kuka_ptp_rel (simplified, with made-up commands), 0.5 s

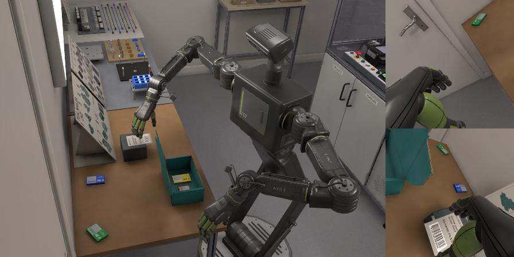R joints 85 99 -102 120 82 -37 0, 369 -395 129, 0 0 -100, 93 38 0, 92, tips 15 -7 124, 21 100 125, 4 100 125, -13 100 122, -27 97 106. L joints 84 68 -96 124 52 -59 57, 450 242 152, -2 0 -100, -98 18 2, 72, tips 15 -3 125, 21 -90 125, 4 -90 125, -12 -91 122, -27 -93 108. Torso joints 470. Base. Camera 1071 961 1278, -46 -65 -60, -83 55 4

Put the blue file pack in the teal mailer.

R: PTP_REL {A1 -0.18, A2 -14.15, A3 2.91, A4 -7.69, A5 -19.48, A6 -7.85, A7 36.87}
R: GRIP(96.0)
R: SET_thumb({thumb_x 0.9, thumb_y -3.3, thumb_z -1.1})
R: SET_index({index_x 0.1, index_y 2.5, index_z -1.1})
R: SET_middle({middle_x 0.0, middle_y 2.6, middle_z 0.1})
R: SET_ring({ring_x 0.0, ring_y 3.2, ring_z 0.1})
R: SET_little({little_x 0.1, little_y 2.3, little_z -1.5})
L: GRIP(72.2)
